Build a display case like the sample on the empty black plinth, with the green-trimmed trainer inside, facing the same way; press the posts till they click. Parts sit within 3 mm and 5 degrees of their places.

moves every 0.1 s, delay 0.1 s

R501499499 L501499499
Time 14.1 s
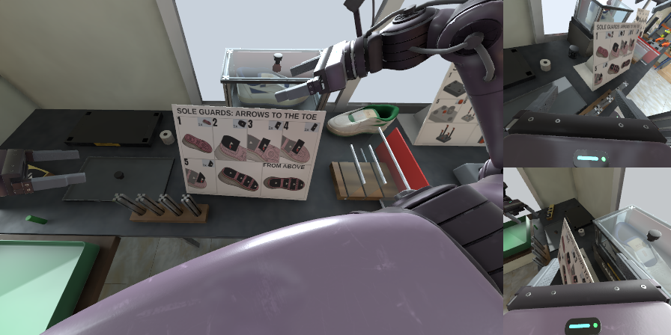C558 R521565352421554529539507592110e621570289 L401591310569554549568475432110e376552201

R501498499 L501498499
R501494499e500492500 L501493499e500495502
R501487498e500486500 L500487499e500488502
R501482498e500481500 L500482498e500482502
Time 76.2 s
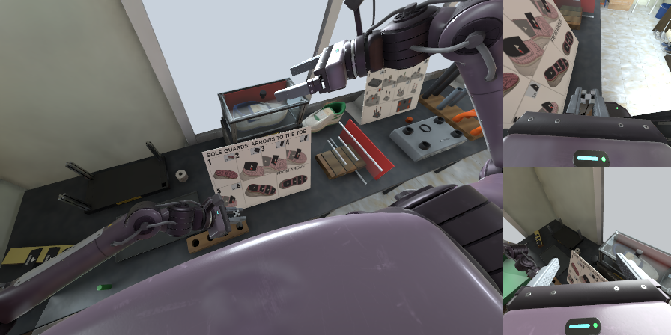C558 R521565352421554529539507592110e620569289 L495649299569567527536500407020e388594234

L499480498
L500488499
L500493499
hold
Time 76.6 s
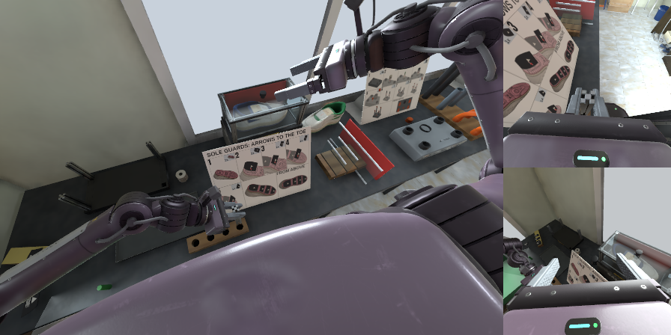C558 R521565352421554529539507592110e620569289 L494640299569567526536500407020e387591235

hold
hold
B500499503
B502496511
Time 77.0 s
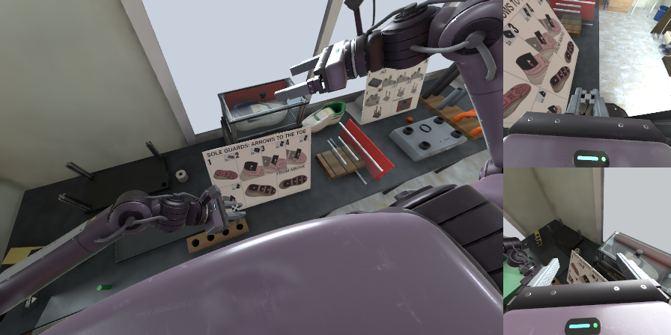C558 R521565352421554529539507592110e620569289 L495639299569567526536500407020e387591235

B504492522
B505488533
B507484544
B509481554
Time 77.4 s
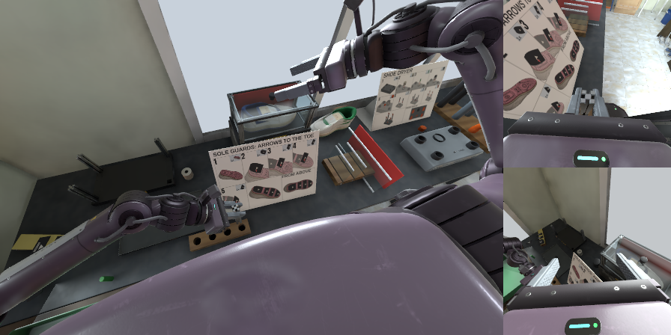C558 R521565352421554529539507592110e621569287 L495639300569567526536500407020e387591237

B510478562
B511476568
B512474573
B513474576
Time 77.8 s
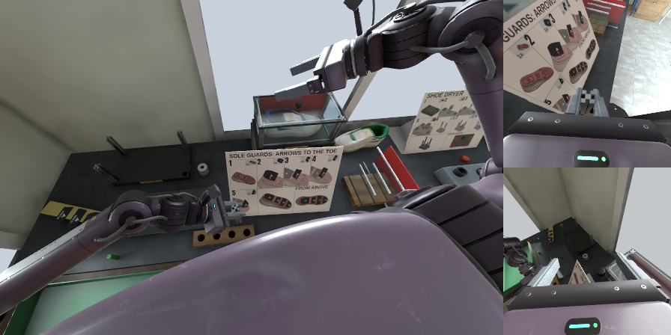C558 R521565352421554529539507592110e621569285 L494639300569567526536500407020e386591238

B513473577
B513473576
B513474574
B512476570
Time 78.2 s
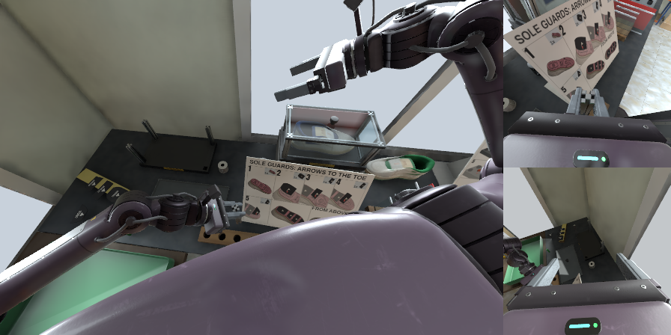C558 R521565352421554529539507592110e621569285 L494639300569567526536500407020e386591238

B511478564
B509480557
B508483547
B506487537
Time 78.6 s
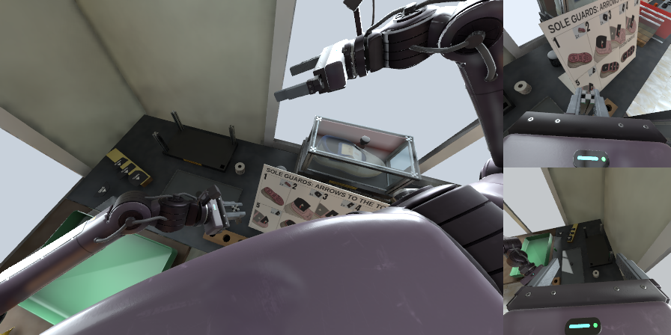C558 R521565351421554529539507592110e621569286 L494639299569567526536500407020e386591236

B504491527
B502494516
hold
hold
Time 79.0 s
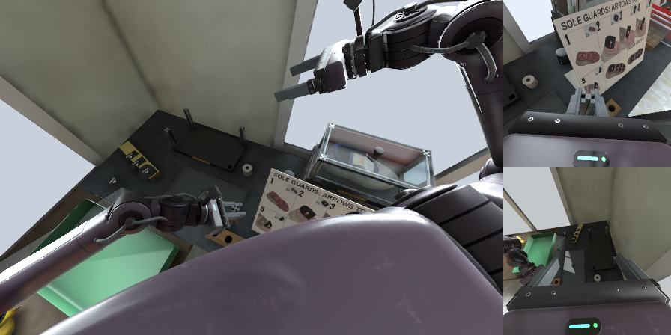C558 R521565351421554529539507592110e620569288 L494639299569567526536500407020e386591235

hold
hold
hold
L495501509500496500500
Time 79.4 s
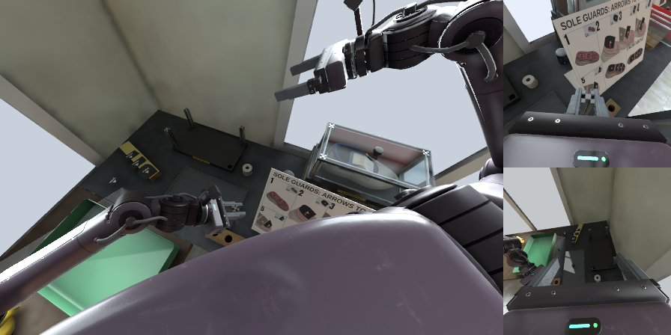C558 R521565352421554529539507592110e620569289 L495639299569567526536500407020e387591235

L490503519500491500500
L485504528500486500500
L481505534501483500500
L479506536501482500500
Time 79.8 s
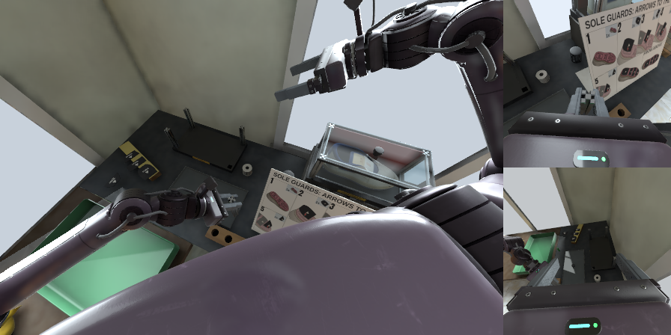C558 R521565352421554529539507592110e620569289 L490641309564567537550500413020e387591235

L478505537500482500500
L477505537500482500500
L476506536501482500500
L475506534501482500500
